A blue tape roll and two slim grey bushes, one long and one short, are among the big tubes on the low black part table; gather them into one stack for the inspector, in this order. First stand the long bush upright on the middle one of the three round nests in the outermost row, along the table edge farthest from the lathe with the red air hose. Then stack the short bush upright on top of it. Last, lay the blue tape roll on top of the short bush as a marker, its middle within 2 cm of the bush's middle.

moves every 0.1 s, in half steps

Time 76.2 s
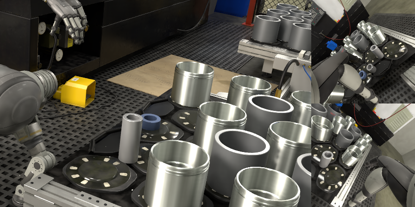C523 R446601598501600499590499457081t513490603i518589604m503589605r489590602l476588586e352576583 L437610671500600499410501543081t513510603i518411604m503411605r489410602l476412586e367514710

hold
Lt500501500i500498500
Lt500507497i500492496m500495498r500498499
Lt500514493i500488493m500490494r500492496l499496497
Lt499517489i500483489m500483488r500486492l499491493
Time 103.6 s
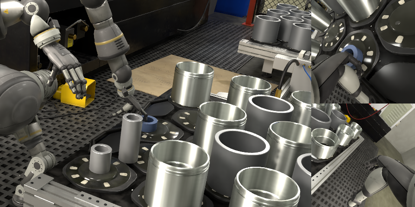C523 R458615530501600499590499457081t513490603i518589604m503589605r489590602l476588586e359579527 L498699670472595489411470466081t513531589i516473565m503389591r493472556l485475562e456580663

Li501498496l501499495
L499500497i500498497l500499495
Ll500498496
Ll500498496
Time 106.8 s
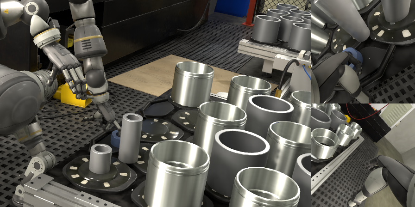C523 R458615530501600499590499457081t513490603i518589604m503589605r489590602l476588586e359579527 L474700648473596510411471534081t513531589i517470561m503389591r493472557l484472553e443581675

L480500485499510502500
L486502491499506502500
L491500495500504500500
L496490499
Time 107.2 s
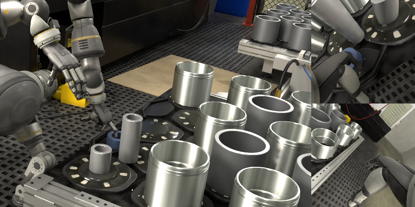C523 R458615530501600499590499457081t513490603i518589604m503589605r489590602l476588586e359579527 L471700646473595512413470538081t513531589i517470561m503389591r493472557l484472553e442581675

L503476503
L505458504
L503448503
L502462501e512476538
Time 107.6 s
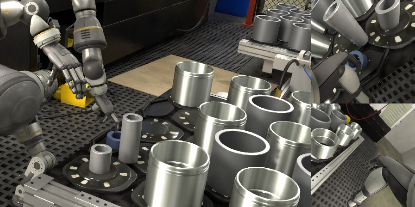C523 R458615530501600499590499456081t513490603i518589604m503589605r489590602l476588586e359579527 L472691647473596512412470538081t513531589i517470561m503389591r493472557l484472553e443576685

Le510490514
hold
hold
hold
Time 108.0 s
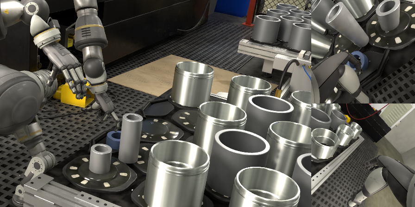C523 R458615530501600499590499457081t513490603i518589604m503589605r489590602l476588586e359579527 L472691647473595512413470538081t513531589i517470561m503389591r493472557l484472553e444575686

hold
L504478495499500497500t500494507i501487530m500510508r498487531l498491526
L508452488497500495500t500491508i502447542r496448544l494458537
L516428484495498490500i501429529r495432533l492431520
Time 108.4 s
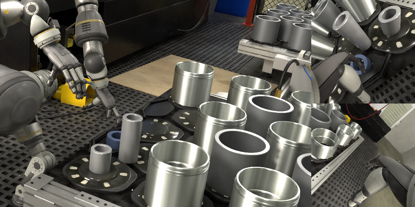C523 R458615530501600499590499457081t513490603i518589604m503589605r489590602l476588586e359579527 L473684645475596510412473538081t512525595i518441601m503398598r490444598l478449588e444573690

L524412481496498488500t498495503i500448507r499442508l494445502
L527402477496498488500t498499501i499475494r500472495l499470488e513456549
L529400472495496490500r501489496l501490493
L536408464494496487500l501495496
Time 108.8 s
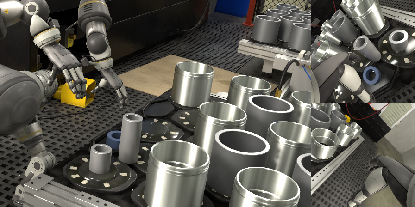C523 R458615530501600499590499457081t513490603i518589604m503589605r489590602l476588586e359579527 L480663640484598506409483537081t511522598i517401598m503399599r489400596l476403579e445564700

L548422453492496485500t500500499
L566450442492498485500t500499500
L578478433492498485500t502499500e524526460
L576496433494496485500t502500500e522536448
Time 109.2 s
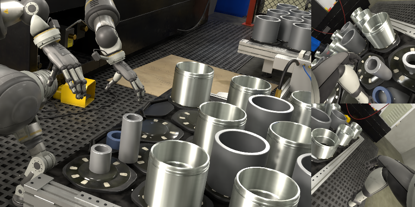C523 R458615530501600499590499457081t513490603i518589604m503589605r489590602l476588586e359579527 L494654627495600501407495536081t512521597i517400598m503399599r489399596l476402578e449565698

L563502439496496488500e516536446
L539516458496498492500e507530456
L520530477e501522466
L506532494
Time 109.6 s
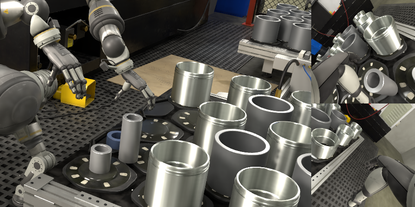C523 R458615530501600499590499456081t513490603i518589604m503589605r489590602l476588586e359579527 L502658619500600499406500534081t512522597i517400598m503399599r489399596l476402578e451571688

L503524497
hold
hold
hold
hold
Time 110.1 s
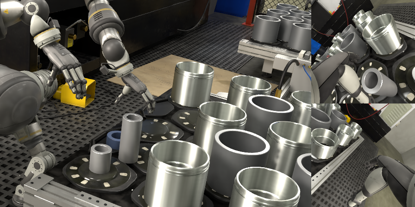C523 R458615530501600499590499457081t513490603i518589604m503589605r489590602l476588586e359579527 L502661619500600499406500534081t512522597i517400598m503399599r489399596l476402578e451573686

L499520502t500496502i500503502m500504502r500503502l500503503
L499540504t500495503i500505503m500505503r500504503l500505504
L499548504m500505503r500504503
L499544502i500505503m500504503r500505503l500504503
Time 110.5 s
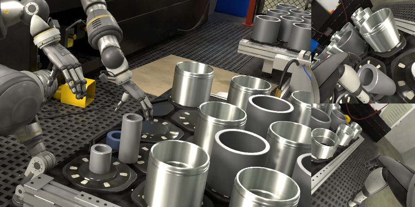C523 R458615530501600499590499457081t513490603i518589604m503589605r489590602l476588586e359579527 L502668620500600499406500534081t512517600i517405600m503404602r489403599l476407582e449575683

L500534500t500498501m500504503r500505503l500505503
L500524500501500498500i500504503m500505503r500505503l500505503
Lt500497501i500505502m500506502r500505502l500504503
L500504500t500495503i500506503m500506501r500506501
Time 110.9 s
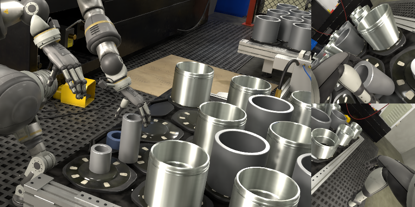C523 R458615530501600499590499457081t513490603i518589604m503589605r489590602l476588586e359579527 L502673620500600499406501534081t512515601i517409603m503410605r489409602l476412585e447578679

Lm500505501r500505501
Lt500496502m500505500r500505500l500503502
Lt500495502i500503501m500505500r500505500l500503502
Li500505501m500504500r500505500l500504502
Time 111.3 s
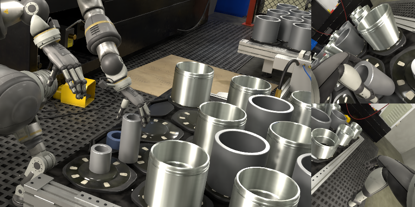C523 R458615530501600499590499457081t513490603i518589604m503589605r489590602l476588586e359579527 L502673620500600499406501534081t512509604i517414605m503417605r489417602l476415588e447578679

Lt500496501i500505500m500505500r500505500l501504502
Lt500496501m500505500r500505500
Lt500494500i500503499m500505500r500505500l500502501
Li500504500m500505500r500505500l500504502
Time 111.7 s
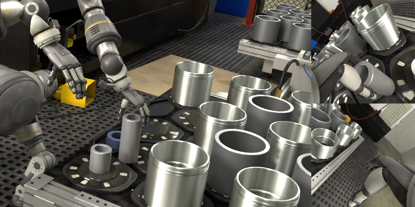C523 R458615530501600499590499457081t513490603i518589604m503589605r489590602l476588586e359579527 L502673620500600499406501534069t513503605i517420605m503422605r489423602l477419589e447578679

Lt500496500i500505500m500501500r500505500
Lt500496500i501506500m500499500r500505500l500504502
Lt500495500i501500500m500499500r500505500l500504501
Lr500505500l500504501
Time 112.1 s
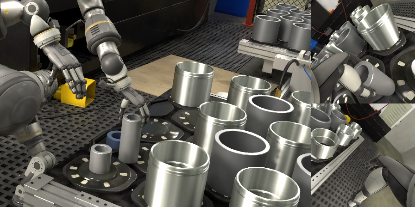C523 R458615530501600499590499457081t513490603i518589604m503589605r489590602l476588586e359579527 L502673620500600499406501534064t513499605i518423605m503422605r490428602l477424591e448578678

Lt500501500i500502500r500501500l500504500
Lt501483500i499513500m500505500r500502500l500501500
Lt502464495i499521499m500510499r500505500
Lt504452487i499528497m500514498r500507499
Lt503454487
Lt503454486i499529496m501515498r501508499l500503500
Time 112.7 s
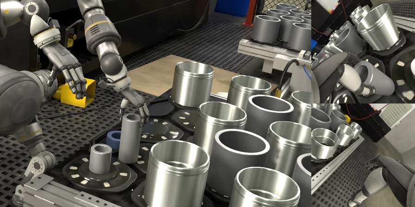C523 R458615530501600499590499457081t513490603i518589604m503589605r489590602l476588586e359579527 L502673620500600499406501535057t514494605i519425605m503424605r489429602l477429592e447578679

hold
Lt502454485
hold
L502500501
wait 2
L505478504
L511458506e519478532
L539448511500494500500
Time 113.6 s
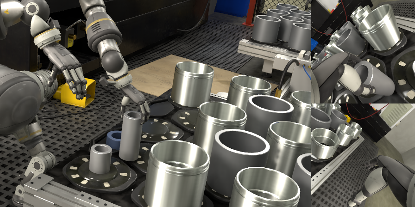C523 R458615530501600499590499457081t513490603i518589604m503589605r489590602l476588586e359579527 L503669621500600499406500534057t514494605i519425605m503424605r489429602l477430592e449576682

L565448520500488500500
L585460531498484499500
L589472543498480499500
L577480564500478500500
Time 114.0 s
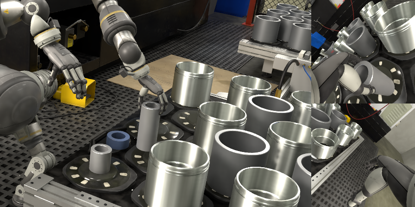C523 R458615530501600499590499457081t513490603i518589604m503589605r489590602l476588586e359579527 L519662627500600498403500523057t514494605i519425605m503424605r489429602l477430592e457572683

L562484584500478500500e523476520
L539490602500480500500t501455486m501516498e510474533
L525488608501482498500e499474540
L507494610501484498500e491474545
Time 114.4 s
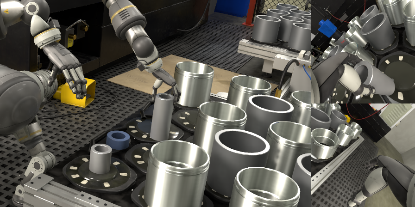C523 R458615530501600499590499456081t513490603i518589604m503589605r489590602l476588586e359579527 L528660647500600499400501509057t513494605i519425605m503424605r489429602l477430592e459566689

L501496610500484500500
L496496611500484500500
L494494610500484500500
L486500603500482500500
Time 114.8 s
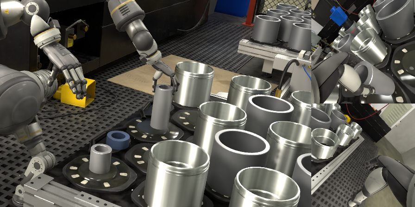C523 R458615530501600499590499457081t513490603i518589604m503589605r489590602l476588586e359579527 L528660671501600498400501497057t513494605i519425605m503424605r489429602l477430592e455561698

L481506588500480500500
L479514561500486500500
L486520535503492499500
L491522514
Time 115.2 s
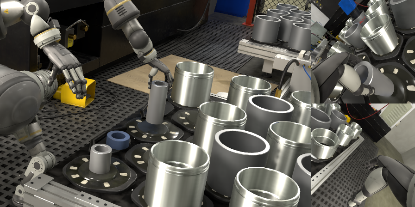C523 R458615530501600499590499457081t513490603i518589604m503589605r489590602l476588586e359579527 L524664685501600498401501486057t512494605i519425605m503424605r489429602l477430592e451562699

L497518503
L500508500500500500500
hold
hold
